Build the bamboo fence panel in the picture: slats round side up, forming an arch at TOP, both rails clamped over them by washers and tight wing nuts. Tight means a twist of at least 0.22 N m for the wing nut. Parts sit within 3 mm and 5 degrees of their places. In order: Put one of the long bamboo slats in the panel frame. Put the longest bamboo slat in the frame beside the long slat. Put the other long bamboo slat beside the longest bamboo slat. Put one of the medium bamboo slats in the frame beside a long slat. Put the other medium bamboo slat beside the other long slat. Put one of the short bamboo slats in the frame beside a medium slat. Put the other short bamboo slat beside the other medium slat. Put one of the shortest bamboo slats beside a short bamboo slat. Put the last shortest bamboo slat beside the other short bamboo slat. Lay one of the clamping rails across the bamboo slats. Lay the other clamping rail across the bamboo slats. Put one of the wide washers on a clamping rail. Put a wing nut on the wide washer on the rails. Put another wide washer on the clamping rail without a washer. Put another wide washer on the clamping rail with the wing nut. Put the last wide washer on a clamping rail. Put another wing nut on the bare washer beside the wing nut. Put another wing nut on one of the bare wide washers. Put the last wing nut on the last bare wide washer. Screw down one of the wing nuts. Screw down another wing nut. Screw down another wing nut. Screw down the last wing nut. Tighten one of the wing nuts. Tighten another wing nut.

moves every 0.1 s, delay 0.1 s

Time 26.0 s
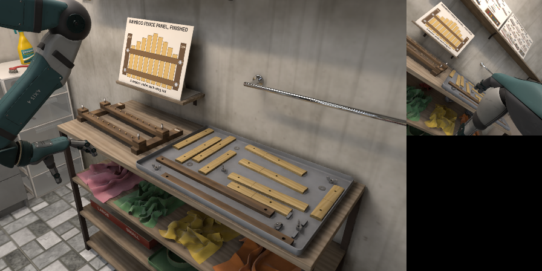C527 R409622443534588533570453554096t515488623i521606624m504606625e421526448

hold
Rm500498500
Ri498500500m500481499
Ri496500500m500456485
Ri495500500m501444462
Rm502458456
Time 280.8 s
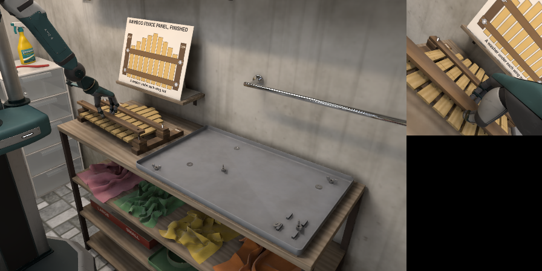C527 R395637569502600497567501574025t515527624i521566625m505567626e343510512

R499502499
R500502499
R500502499
R501502500t500520494i500487496m499491496
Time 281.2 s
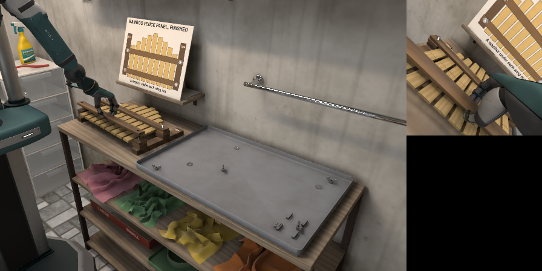C527 R395638569502600497567501574025t515527624i521566625m505567626e344511513

R501502500
R501502501
R500502501
R500502500
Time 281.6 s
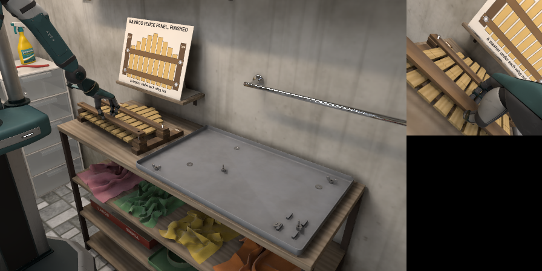C527 R395639569502600497567501574024t515527624i521566625m503566625e344511513

R499502499
hold
hold
hold
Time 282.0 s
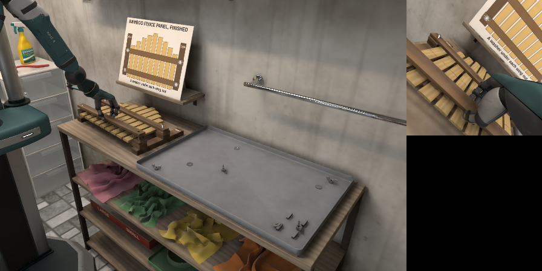C527 R395640569502600497567501574024t515527624i521566625m503566625e345512514

R500499500
R499498501
R499498501501500500500
R499499501
R499500500
R499501499
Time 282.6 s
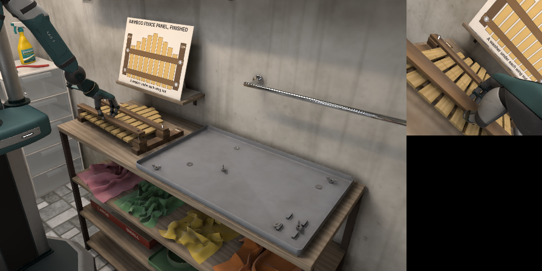C527 R395639569502600498567500574024t515527624i521566625m503566625e345511514

hold
R501500499
R502500499
R502501500
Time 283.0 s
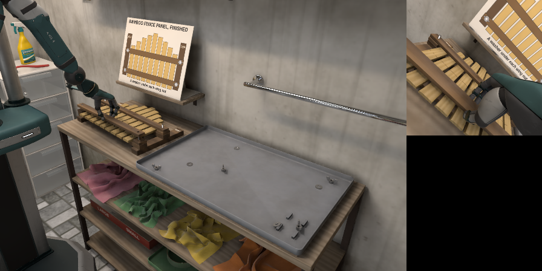C527 R394640569502600498568500574024t515527624i521566625m503566625e345511514

hold
R500500501
R499500501
hold
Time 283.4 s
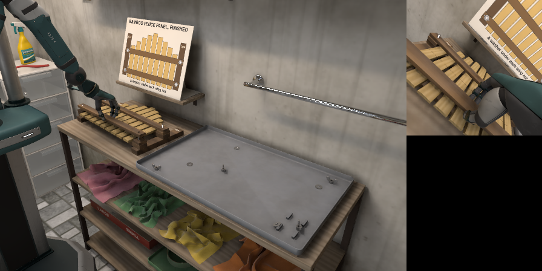C527 R395640569502600498568500574024t514527624i521566625m503566625e345512514

R498501500
R498501499
R500501499
hold
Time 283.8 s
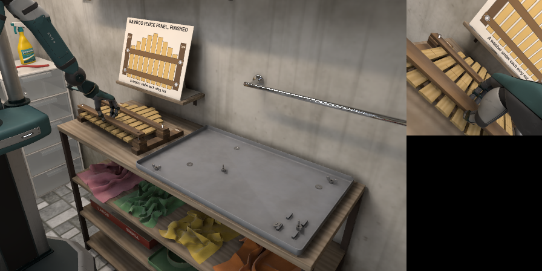C527 R394641569502600498567500574024t514527624i521566625m503566625e345512515

hold
hold
R499498499500499499500
R498497499
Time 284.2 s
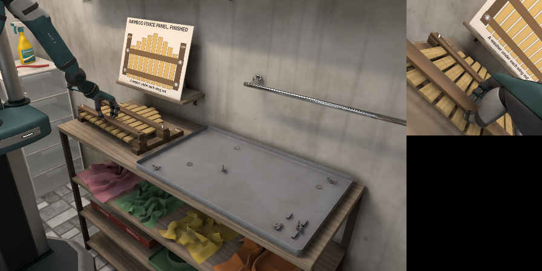C527 R395641569502600498568500574025t514527624i521566625m503566625e346512515

R497498500
R498499501
R498499500500500500500
R497498499
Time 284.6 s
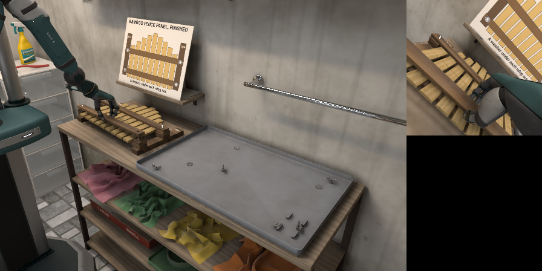C527 R394640569503600498567500574024t514527624i521566625m503566625e345512514

R498498498
R500499498
R501499500
R502499501
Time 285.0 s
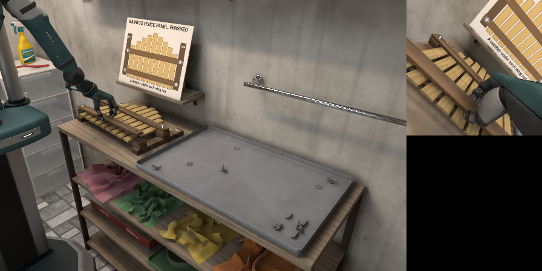C527 R394640568503600498567500574024t515527624i521566625m503566625e345511514

R501498502
R500498502
R499498502
R498498501
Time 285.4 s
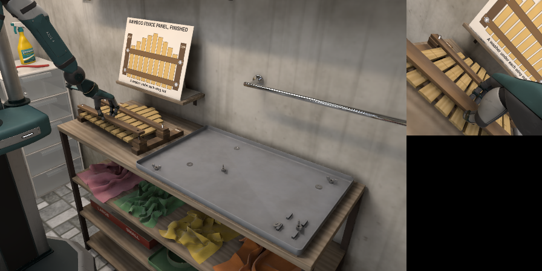C527 R394639569503600498567500574024t515527624i521566625m503566625e345511514

R497498500
R497499499
R498499498
R500499498
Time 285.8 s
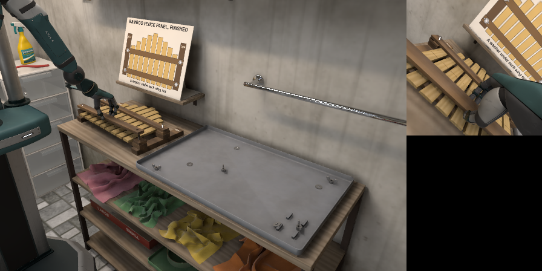C527 R394639569503600498567500574024t514527624i521566625m503566625e344511513

R501498499
R502498501
R501498502
R500499502
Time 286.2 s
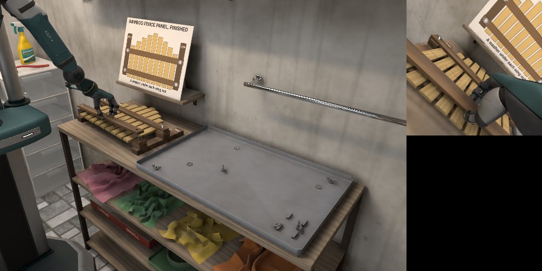C527 R394639568503600498567500574024t515527624i521566625m503566625e344511513

R499499502
R498499501
R497498500
R497498499
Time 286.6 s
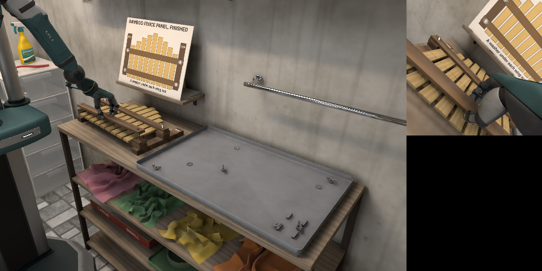C527 R394638569503600498567500574024t514527624i521566625m503566625e344511513

R498499498
R500499498
R501499499
R502498501
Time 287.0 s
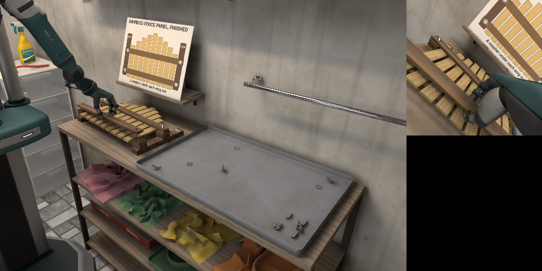C527 R394638568503600498567500574024t515527624i521566625m503566625e343510512

R501498502
R500498502
R499499502
R498499501
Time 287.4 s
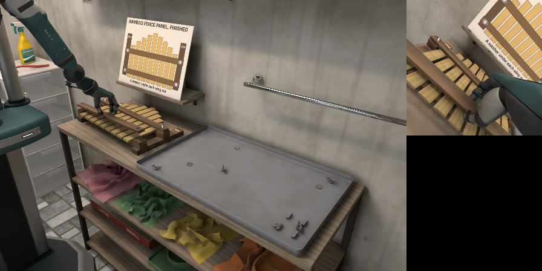C527 R394637569503600498567500574025t515527624i521566625m503566625e343510512

R498499500
R499498499
hold
hold
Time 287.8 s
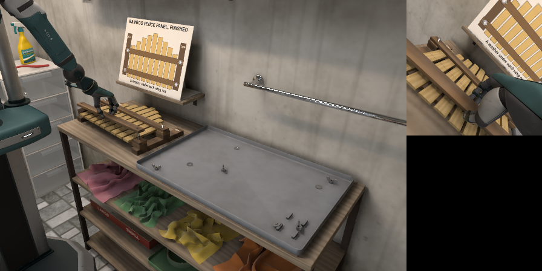C527 R394637569503600498567500574024t514527624i521566625m503566625e343510512

hold
R500499500
R500498501
R499498502501500500500
R499499503
R498499501
